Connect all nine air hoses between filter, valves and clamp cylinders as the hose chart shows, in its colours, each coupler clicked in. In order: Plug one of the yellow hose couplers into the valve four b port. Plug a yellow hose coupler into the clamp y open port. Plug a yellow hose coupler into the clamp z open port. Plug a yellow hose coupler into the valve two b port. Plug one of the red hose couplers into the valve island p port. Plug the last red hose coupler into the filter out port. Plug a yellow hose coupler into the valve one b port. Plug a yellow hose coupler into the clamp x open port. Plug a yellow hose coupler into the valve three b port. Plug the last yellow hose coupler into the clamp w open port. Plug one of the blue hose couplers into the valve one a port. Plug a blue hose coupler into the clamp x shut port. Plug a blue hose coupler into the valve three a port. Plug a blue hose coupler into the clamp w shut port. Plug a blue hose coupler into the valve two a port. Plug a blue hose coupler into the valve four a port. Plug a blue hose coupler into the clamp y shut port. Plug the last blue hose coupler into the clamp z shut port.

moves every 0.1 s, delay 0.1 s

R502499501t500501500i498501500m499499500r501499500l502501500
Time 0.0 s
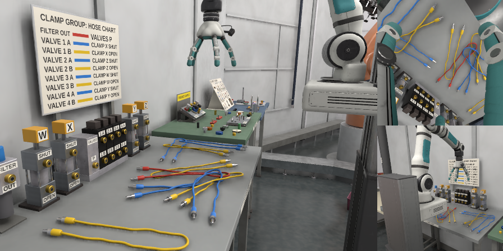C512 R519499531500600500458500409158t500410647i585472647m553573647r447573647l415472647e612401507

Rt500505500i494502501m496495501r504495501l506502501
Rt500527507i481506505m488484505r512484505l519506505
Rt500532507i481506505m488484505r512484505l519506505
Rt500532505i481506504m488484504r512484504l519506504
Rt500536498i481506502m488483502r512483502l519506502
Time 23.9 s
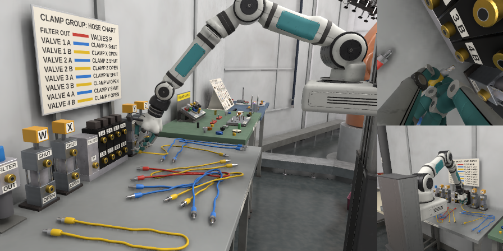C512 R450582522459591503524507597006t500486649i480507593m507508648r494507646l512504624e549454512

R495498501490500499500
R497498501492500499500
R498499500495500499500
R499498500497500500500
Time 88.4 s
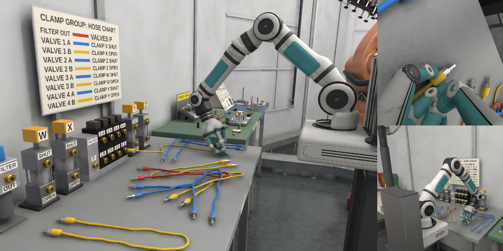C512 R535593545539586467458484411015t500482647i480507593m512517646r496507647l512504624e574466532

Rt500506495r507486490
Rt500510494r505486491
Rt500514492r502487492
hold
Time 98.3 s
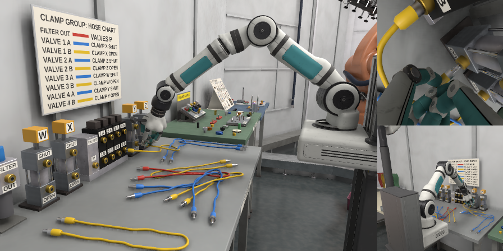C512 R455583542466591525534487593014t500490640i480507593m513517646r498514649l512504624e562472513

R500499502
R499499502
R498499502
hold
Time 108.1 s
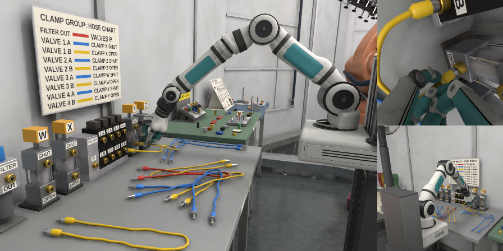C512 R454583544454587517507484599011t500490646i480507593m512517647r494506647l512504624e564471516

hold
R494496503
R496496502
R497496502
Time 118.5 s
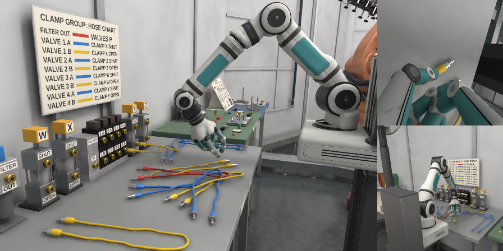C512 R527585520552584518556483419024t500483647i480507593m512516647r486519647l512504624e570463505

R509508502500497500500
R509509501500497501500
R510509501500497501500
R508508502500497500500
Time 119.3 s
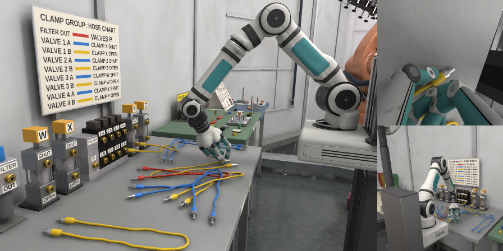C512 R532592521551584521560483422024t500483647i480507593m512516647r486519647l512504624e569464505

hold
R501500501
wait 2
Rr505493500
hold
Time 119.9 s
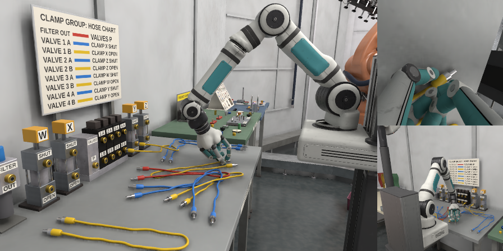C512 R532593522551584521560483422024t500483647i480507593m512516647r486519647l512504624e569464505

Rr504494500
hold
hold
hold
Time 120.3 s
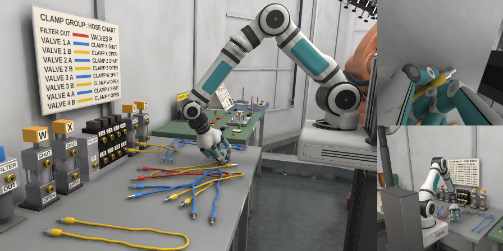C512 R532593522550584521560483422019t500483647i480507593m512516647r491513647l512504624e569464505

hold
hold
Rt500502499
hold
Rt500502499
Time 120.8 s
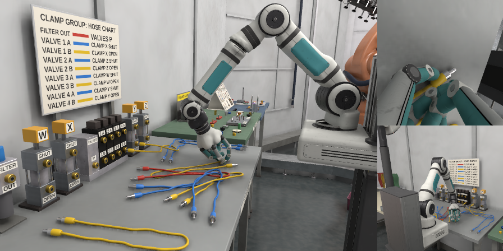C512 R532593522550584521560483422018t500485646i480507593m512516647r491513647l512504624e569464505

Rt500501499
hold
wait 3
R501498500
R501497500
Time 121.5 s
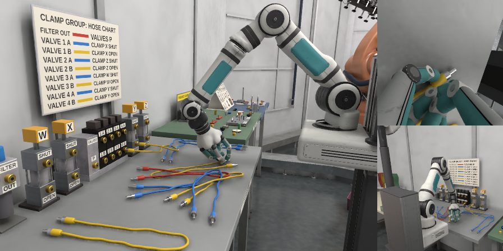C512 R532593522551584521560483422017t500485646i480507593m512516647r491513647l512504624e569464505

R501496500
R502495501
R502493501
R502493500
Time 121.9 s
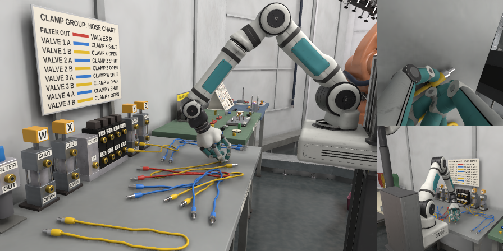C512 R532591522550584521560483422017t500486645i480507593m512516647r491513647l512504624e570463505

hold
hold
R501499501
hold
hold
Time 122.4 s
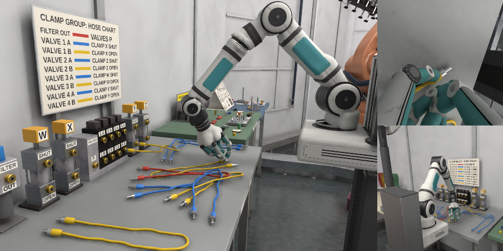C512 R532590522551584521560483422017t500486645i480507593m512516647r491513647l512504624e570463505

R501501500
R501504500
R501505501
R501504501
R502503501
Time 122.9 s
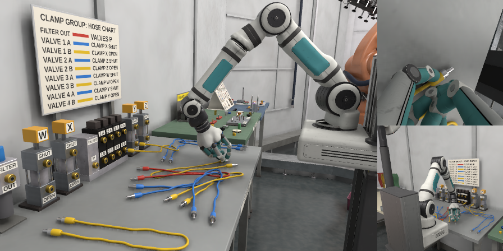C512 R532592522551584521560483422017t500486645i480507593m512516647r491513647l512504624e569464505

R502502500
R501501500
hold
Rt500504496
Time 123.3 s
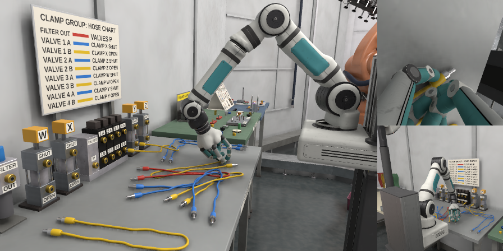C512 R532593522551584521560483422017t500486645i480507593m512516647r491513647l512504624e569464505

hold
Rt500502496r505493499
Rt500499498r505493499
Rt500495500
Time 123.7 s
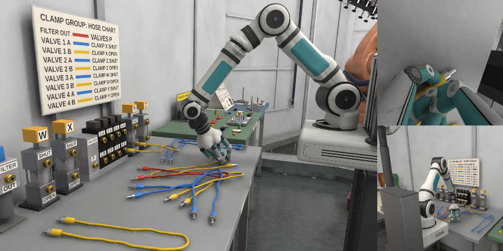C512 R532593522551584521560483422015t500487642i480507593m512516647r492512648l512504624e569464505

Rt500496499
hold
Rt500503497
Rt500509494
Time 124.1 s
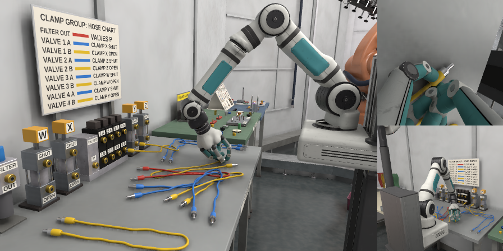C512 R532593522550584521560483422015t500482642i480507593m512516647r495508647l512504624e569464505

hold
Rt500513493
Rt500516489
Rt500518488
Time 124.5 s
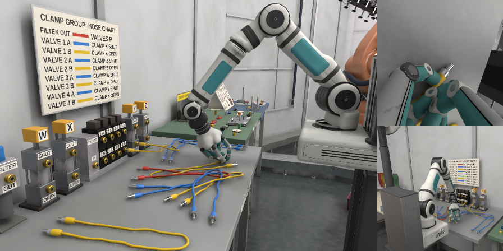C512 R532593522550584521560483422015t500487639i480507593m512516647r494512649l512504624e569464505

Rt500515489
Rt500505496
Rt500497503
Rt500494505
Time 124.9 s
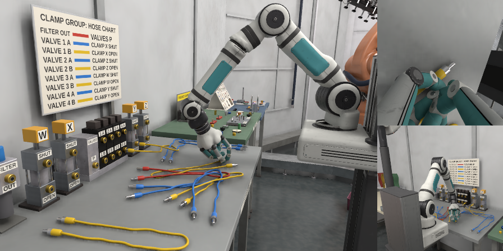C512 R532593522550584521560483422005t500497634i480507593m512516647r495508647l513507623e569464505

Rt500494505
Rt500495504
Rt500493503
Rt500492502
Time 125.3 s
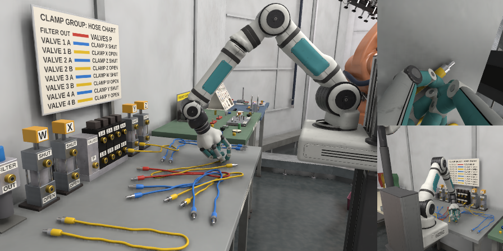C512 R532592521550584521560483422007t500494637i480507593m512516647r495507646l512504624e569464505

Rt500491502
R502498501
R502496501t500497502
R502494501t500502502
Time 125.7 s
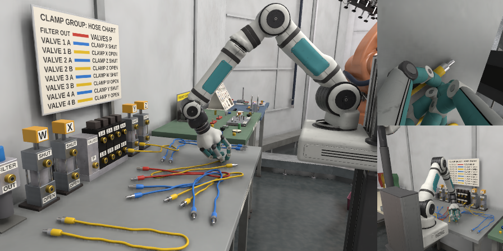C512 R532592522550584521560483422012t500486638i480507593m512516647r495507646l512504624e569464505

R501493500t500507501
R501495500t500506499
Rt500503499
hold
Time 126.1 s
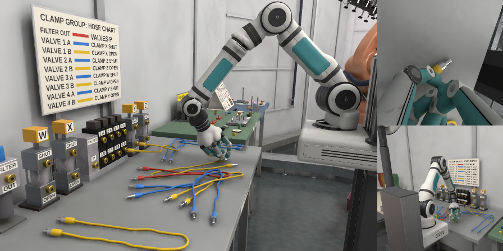C512 R532590521550584521560483422008t500491639i480507593m512516647r495506646l512504624e570463505

hold
Rr495507501
hold
Rr495507501
Rt500499500r495507500
Rr495507500
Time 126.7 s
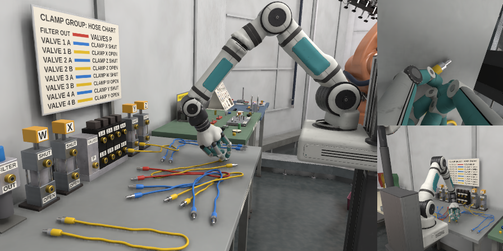C512 R532590522550584521560483422013t500492638i480507593m512516647r491513647l512504624e570463505

Rt500499501
Rr497504500
hold
hold
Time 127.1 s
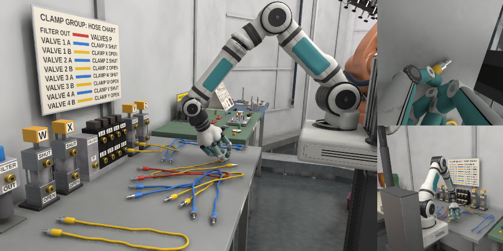C512 R532590522550584521560483422019t500491639i480507593m512516647r486519647l512504624e570463505

Rt500498500
Rt500498501
Rt500498501
hold
Rt500499501
hold
Rt500499501
Rt500499501
Rt500499501
Rt500498502
hold
Rt500498502
Rt500498502
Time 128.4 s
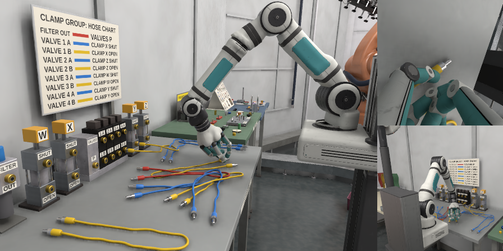C512 R532590522550584521560483422023t500486643i480507593m512516647r486520647l512504624e570463505

R501498501500499500500t500497502
R501499502500498500500t500497502
R501499504500497501500t500497502
R501499505500497501500
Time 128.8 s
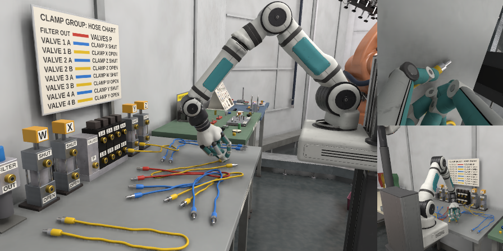C512 R532590522550584522563483424025t500483646i480507593m512516647r486520647l512504624e570462505

R500498505500496500500
R500498505500496500500
R500499504500497500500
R501499503500498500500
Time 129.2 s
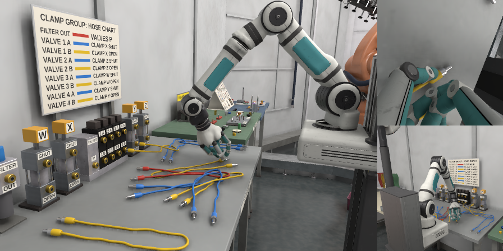C512 R532590524548584525566483427026t500482646i480507593m512516647r486520647l512504624e571462505

hold
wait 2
R501500500
R501501500
R501502500
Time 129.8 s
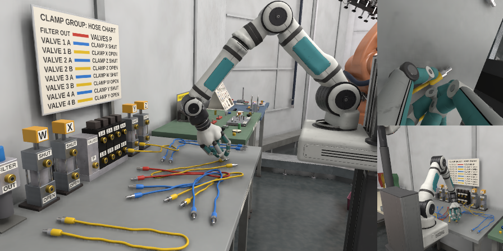C512 R532590525548584525567483428026t500482646i480507593m512516647r486520647l512504624e571462505

R501503501
R501504501
R502504500
R502503500
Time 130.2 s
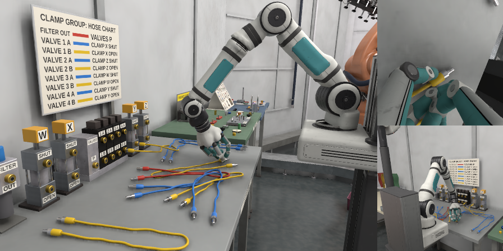C512 R531592525548584525567483428026t500482646i480507593m512516647r486520647l512504624e570463505

hold
R501500500
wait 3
Rr505493500
hold
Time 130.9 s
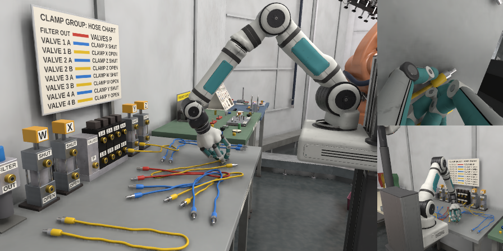C512 R532592524548584525567483428025t500482646i480507593m512516647r486520647l512504624e569464505

Rr505493500
Rr505493500
Rr505493499
Rr505492498
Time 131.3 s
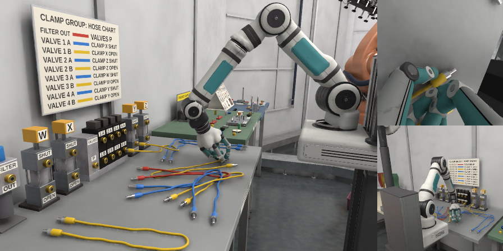C512 R532592524548584525567483428019t500482646i480507593m512516647r492512647l512504624e569464505

hold
Rt500501499r503495498
Rt500506495r504494497
Rt500509494r505492496
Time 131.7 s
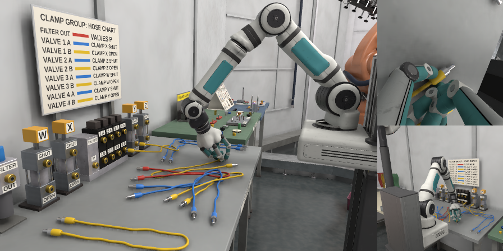C512 R532592524548584525567483428015t500481647i480507593m512516647r495507646l512504624e569464505

Rt500510493r506491494
Rt500510493r506489493
Rt500507495r506488491
hold
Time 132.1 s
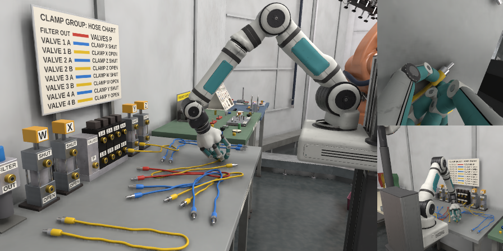C512 R532592524548584525567483428013t500484643i480507593m512516647r498507646l512504624e569464505

hold
hold
hold
hold
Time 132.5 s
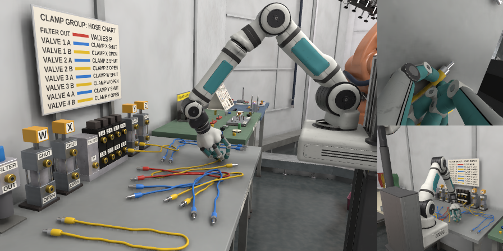C512 R532592524548584525567483428012t500484643i480507593m512516647r499506645l512504624e569464505

R502498501
R502496501
R501494501
R501492501
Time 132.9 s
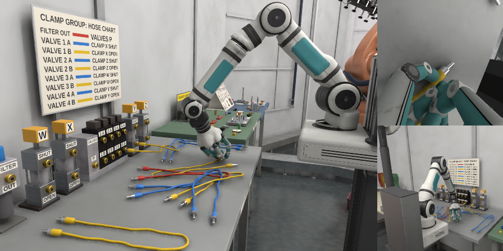C512 R532592524548584525567483428012t500484643i480507593m512516647r499506645l512504624e570463505

R501493500
R501496500
hold
hold
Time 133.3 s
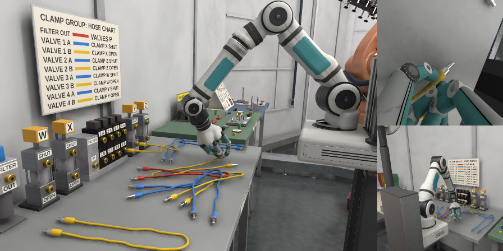C512 R532590524548584525567483428012t500484643i480507593m512516647r499506645l512504624e571462505

hold
R502500501
R502502501
R501504500
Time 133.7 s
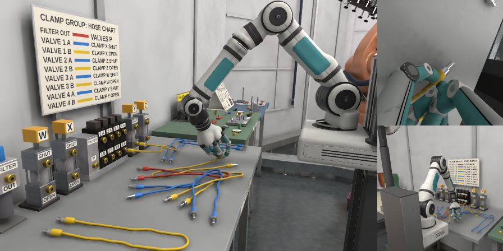C512 R532590525548584525567483428012t500484643i480507593m512516647r499506645l512504624e571462505

R501505500
R502504500
R502503501
R501503501
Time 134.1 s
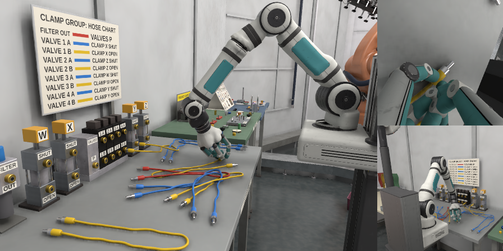C512 R532592525548584525567483428012t500484643i480507593m512516647r499506644l512504624e569463505

R501503500
R501502500
hold
hold
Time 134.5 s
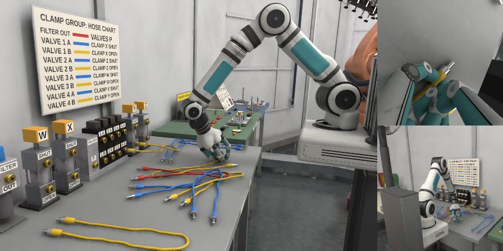C512 R532593525548584525567483428012t500484643i480507593m512516647r501506644l512504624e569464505

hold
R502499500
R502496500499500500500t500505496r494499502
R501494500t500504497r490498503
R501493501t500502497r488497503
R501492501t500501497r490495500
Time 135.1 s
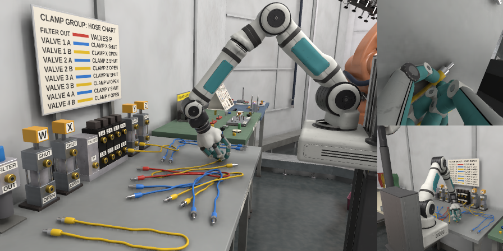C512 R532592524548584525567483428012t500485641i480507593m512516647r496507646l512504624e570463505

R501492501t500501497r497495498
R501493500t500504497r505500498
R502495500t500503499r508503499
R502496500
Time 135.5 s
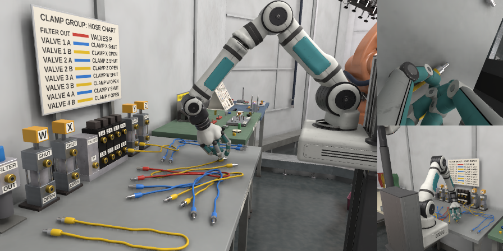C512 R532589524548584525567483428011t500489637i480507593m512516647r491503646l512504624e572462505

Rt500500502r504502500
hold
Rt500499502
hold
Rt500497501r495507501
Rt500497501
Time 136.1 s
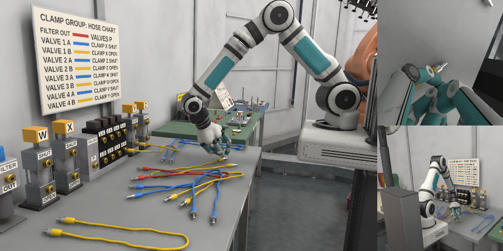C512 R532588524548584525567483428009t500489640i480507593m512516647r496506646l512504624e572461505

Rt500497502r495507501
Rr495507500
Rr495507500
Rt500499501
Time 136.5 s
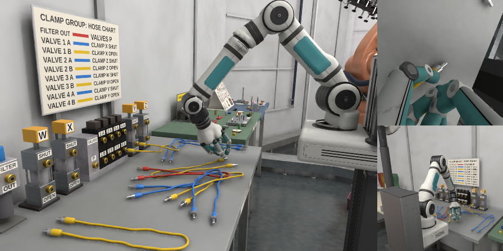C512 R532588524548584525567483428018t500485642i480507593m512516647r490514646l512504624e572461505

Rt500498502
Rt500498502
Rt500498502
Rt500498502
Rt500498502
Rt500497502
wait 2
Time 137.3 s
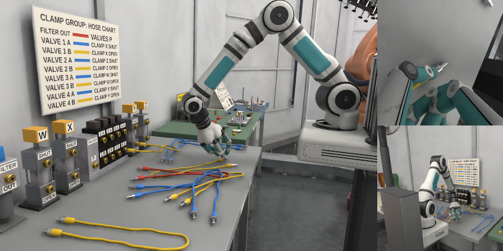C512 R532588524548584525567483428025t500480647i480507593m512516647r487518646l512504624e572461505

R500500501500498501500
R499502502500495501500
R499503503500494500500
R499504502500495500500
R500504502500497500500
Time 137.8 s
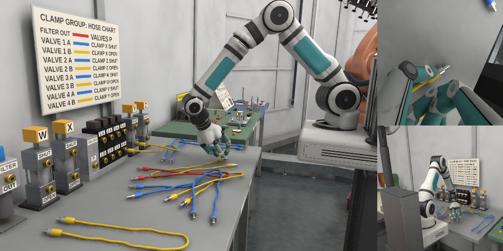C512 R531589525546584528572483432026t500480647i480507593m512516647r487518646l512504624e571462504

R501504501
R501504500
R501504500
R501503500
